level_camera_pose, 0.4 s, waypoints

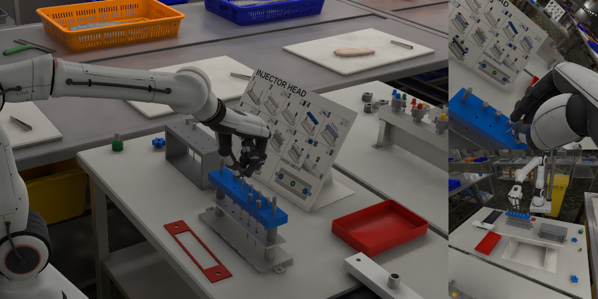R 71 753 1349, 11 99 5, 82 -12 56, 0, tips 21 55 176, 34 75 178, 9 75 177, -14 60 82, -31 58 74. Base. Camera 1811, 2 46 89, 100 -4 0
R518688587511599505582488556000t500500500i500500500m500500500r500500500l500500500 B500500500

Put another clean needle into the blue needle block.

R518689587511599505582488555000t500507498i499497499m500497499l501500501
